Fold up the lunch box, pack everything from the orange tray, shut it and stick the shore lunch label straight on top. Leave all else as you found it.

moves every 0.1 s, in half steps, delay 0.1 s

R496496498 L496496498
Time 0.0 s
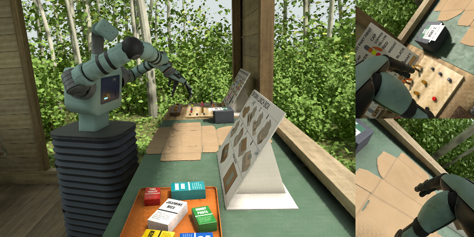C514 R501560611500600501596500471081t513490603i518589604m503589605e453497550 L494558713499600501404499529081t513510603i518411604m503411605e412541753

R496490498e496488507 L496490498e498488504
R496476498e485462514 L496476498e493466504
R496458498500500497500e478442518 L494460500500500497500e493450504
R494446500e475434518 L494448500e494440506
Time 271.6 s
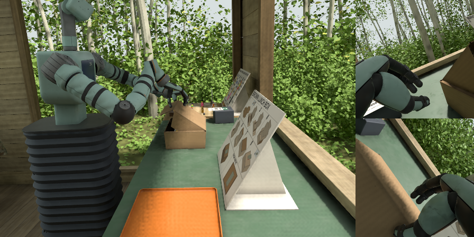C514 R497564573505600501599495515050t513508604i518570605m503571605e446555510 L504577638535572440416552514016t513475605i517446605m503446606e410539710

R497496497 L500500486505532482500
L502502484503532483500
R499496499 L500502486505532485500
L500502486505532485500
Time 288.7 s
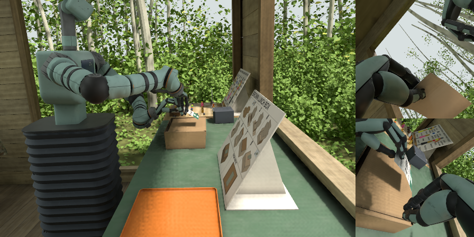C514 R504567545506599513549486586000t513534605i518543606m503542606e435526470 L501568579597525493475597501000t513464604i517456605m504455605e435566655

Rt503522490i498485493m501493496
R497498503t505532481i497478487m501489494
Rt504523488i497484492m501493496 L498496504
R498496504t506529481i497479487m500490493
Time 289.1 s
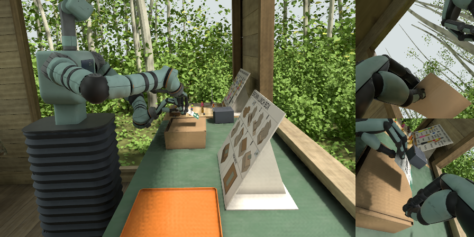C514 R504568545506599513549486586000t512539603i518539604m504540604e435526470 L501568578597525493475597501000t513464604i517456605m504455605e435566654

R498496504m500489493
hold
hold
R498500510500496500500 L497510503501500501500
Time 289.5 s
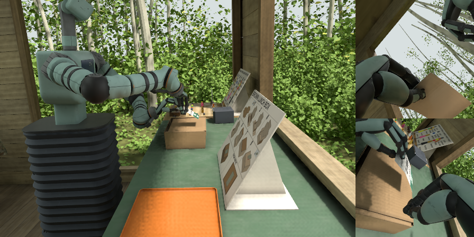C514 R504568545506599513549486586000t511541602i517537604m504540604e435526470 L501567579597525493475597501000t513464604i517456605m504455605e435566655

R500502517499492501500 L494522503
R501504521496492501500 L494526503500498503500
R501504524497492500500 L497526503500498506500
R501504521497492500500 L494526503500500508500
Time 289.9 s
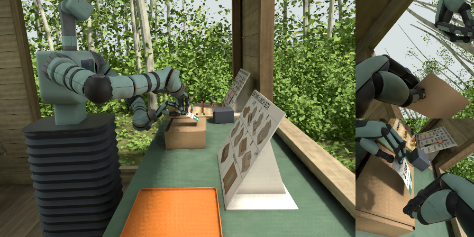C514 R505569549505599511545488589000t511541602i517537604m504540604e438527474 L500573579596527494473596502000t513464604i517456605m504455605e433568654

R501506521497490500500 L491524503501500510500
R501506521497490500500 L491522503501500516500
R502504523499492501500 L490520504501500524500e498500507
R502504520499494501500 L491516503502500528500e501498510
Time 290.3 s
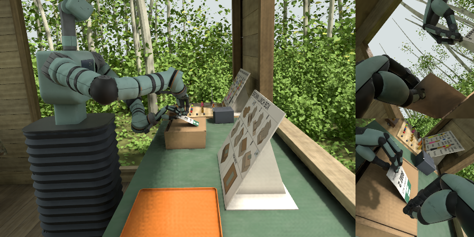C514 R505571553503599510538490592000t511541602i517537604m504540604e441529478 L499579579593537494463593502000t513464604i517456605m504455605e432569655

R502504517497494500500 L494512503502500528500e501498507
R501502516497494500500 L496510501502500528500
R500502514499494501500 L499508501501500524500
R500500508 L499504501500500514500
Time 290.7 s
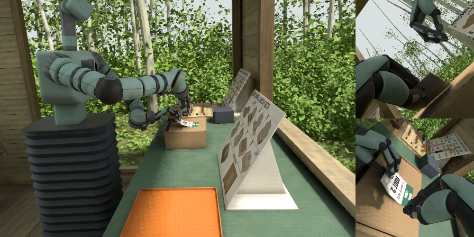C514 R506572556502600509534491594000t511541602i517537604m504540604e443529481 L498583579584554494446584504000t513464604i517456605m504455605e432569656

hold
hold
L500492500500498492500
L501488501500496483500
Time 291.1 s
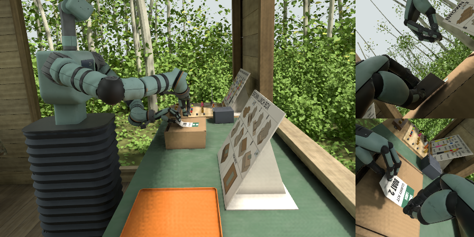C514 R506573557501600509533491594000t511541602i517537604m504540604e444530482 L498585579580559494441581504000t513464604i517456605m504455605e431569656

L501490501499494479500
L503490500498494480500
L501494501499496490500
L500498503500498500500
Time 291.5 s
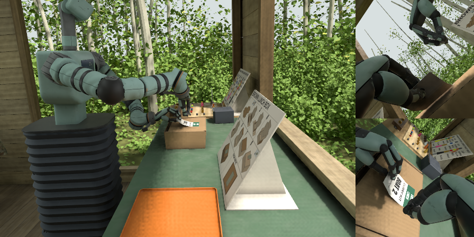C514 R506573557501600509533491594000t511541602i517537604m504540604e444530482 L499582579588547497453588501000t513463604i517456605m504455605e431570653

L500504503501498516500e504496502
L499510501502500528500
L499506501501500521500
hold
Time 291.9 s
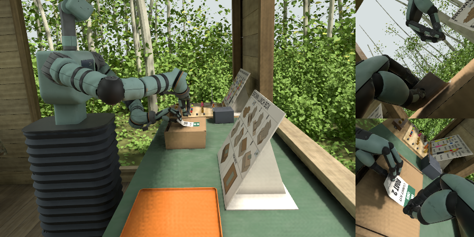C514 R506573557501600509533491594000t511541602i517537604m504540604e444530482 L499584580583556499444583502000t513463604i517456605m504455605e431570653

hold
R515504527497494500500
R531510553493490501500
R543514569490490501500
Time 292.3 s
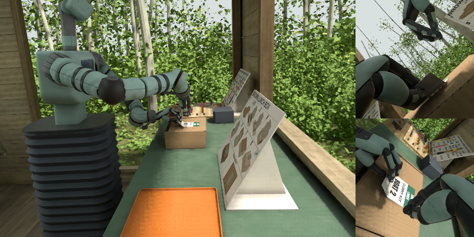C514 R508573559501600508531492595000t511541602i517537604m504540604e446530484 L499585579581559499441581501000t512463604i517456605m504455605e431570653

R546516575492488500500 L497498503
R538518569492488500500
R530518555493492498500
R516522532496496498500
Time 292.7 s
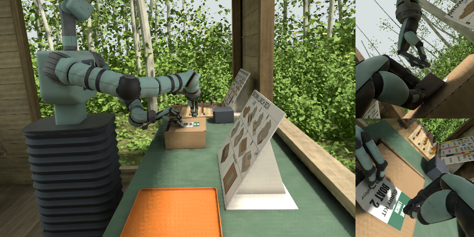C514 R517578574498600502523499597000t511541602i517537604m504540604e455531504 L499585580581559499441581501000t513464604i517456605m504455605e431570653

R504526513
R500526503
R499524501
R497522500
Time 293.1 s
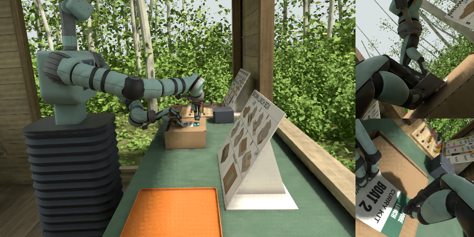C514 R520584578499600500521500598000t511541602i517537604m504540604e457533512 L499585580581559499441581501000t513464604i517456605m504455605e431570653

R496518501
R487510501
R477502499
R472502499m501490494
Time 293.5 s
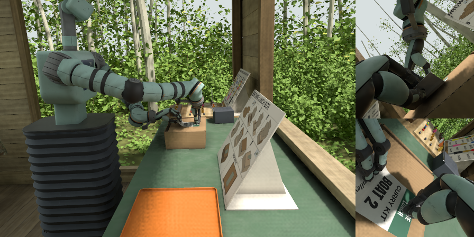C514 R519588578499600500521500598000t511541602i517537604m504540604e456535512 L499585580581559499441581501000t513464604i517456605m504455605e431570653

R473502501
R476504501
R479504501
R484504501
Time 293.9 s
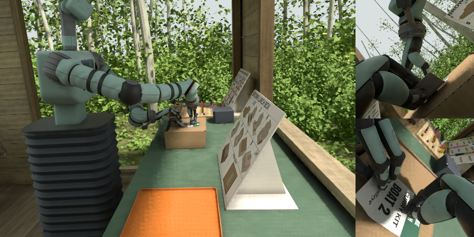C514 R514588578500600500521500598000t511541602i517537603m503540604e454536508 L499585580581559499441581501000t513464604i517456605m504455605e431570653

hold
Ri498482489
hold
Lt500490496i500506498m500503499
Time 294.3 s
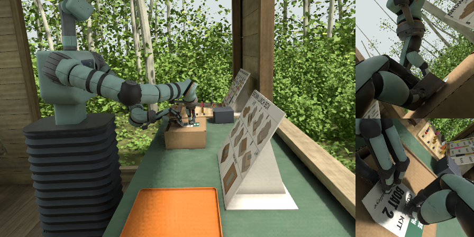C514 R513588578499600500521500598000t511541602i517536603m503540604e454537507 L499585580581559499441581501000t513464604i517456605m504455605e431570653

Lt500497499i500502500m500501500
L500496500t500501500i500499500m500499500
Lt500501500
Lt500502500i500498500m500498500
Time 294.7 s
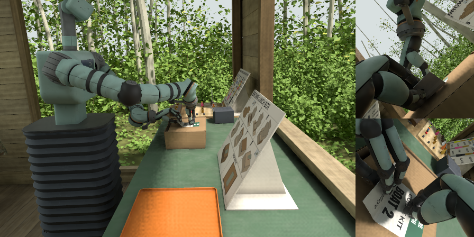C514 R513588578499600500521500598000t511541602i517537603m503540604e454537507 L499585580581559499441581501000t512465604i518455605m504454605e431570653

Lt500502500i500497500m500497500
Lt500508500i500494500m500494500
Lt501515500i500490500m500490500
Lt501516499m500492500
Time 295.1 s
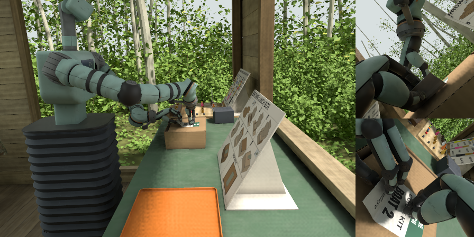C514 R513588578499600500521500598000t511541602i517537603m503540604e454537507 L499585580581559499441581501004t512467604i518452605m504451605e431570653

Lt501514499i500494500
hold
Lt501509500
Lt501509501
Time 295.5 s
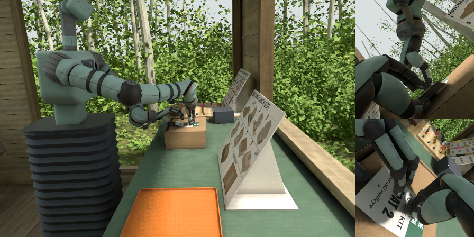C514 R513588578499600500521500598000t511541602i517537603m503540604e454537507 L500584580581559499441581501023t513478602i518443605m504443605e431570653

L494498500t501509502
L494498500
Lt501508502
L493500501t501507502
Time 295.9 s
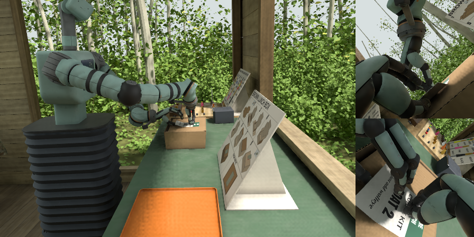C514 R513588578499600500521500598000t511541602i517537603m503540604e454537507 L499584580581559499441581501025t513480603i518443605m504443605e431570653

L482498501
L466496502t500507502
L455494507e483512514
L447490517t499505501e480512522
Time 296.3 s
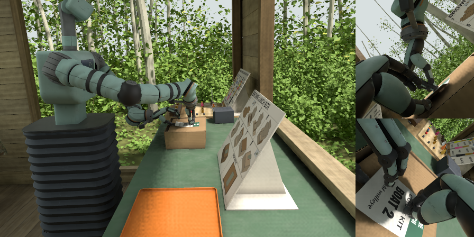C514 R513588578499600500521500598000t511541602i517537603m503540604e454537507 L494584580581559499441581501027t514482605i518443605m504443605e429572654

L445474538e476508542
L449462559500500500500t499498500e476500562
L470462567501502501500t500494499e485488569
L491468566501506504500t500494499e497472575
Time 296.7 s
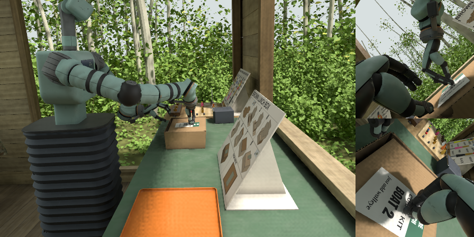C514 R513588578499600500521500598000t511541602i517537603m503540604e454537507 L484578589580560498441580502029t513485606i518443605m504443605e424573663

L501472568504514510500e505452589
L504474568507522516500e509430602
L504478562508526520500e510414598
L506480555508526520500e508404589
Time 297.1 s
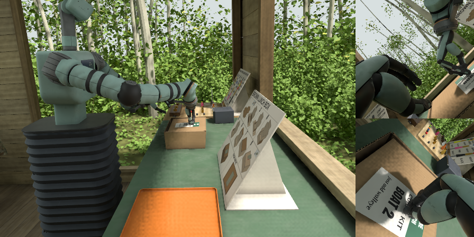C514 R513588578499600500521500598000t511541602i517537603m503540604e454537507 L484573603573567490434574513025t513480605i518443605m504443605e424563683

L506482550508526520500e504396579
L504484548509528521500t500499500
L503484547508528523500
L503484544508528523500
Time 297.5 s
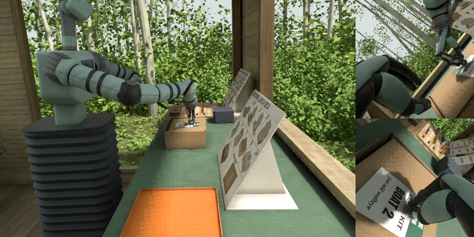C514 R513588578499600500521500598000t511541602i517536603m503540604e454537507 L484571614559579481428562532024t513479605i518443605m504443605e425540701

L503484541506528521500
L505486540506528521500
L505486540508526520500
L505488537507524519500
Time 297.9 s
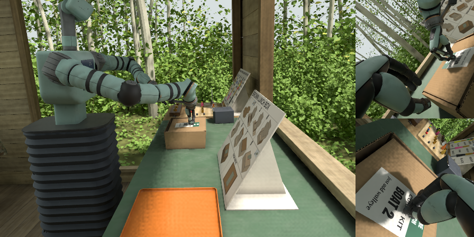C514 R513588578499600500521500598000t511541602i517536603m503540603e454537507 L484568624539589475428546552024t513479605i518443605m504443605e419514711

L505490523
L501494507501504504500
hold
hold
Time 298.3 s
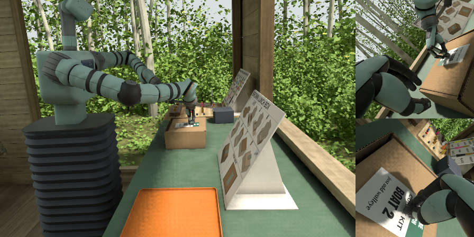C514 R513588578499600500521500598000t511541602i517536603m503540604e454537507 L485567627532591474429541557024t513479605i518443605m504443605e418508712

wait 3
L500498497
hold
L499498499
hold
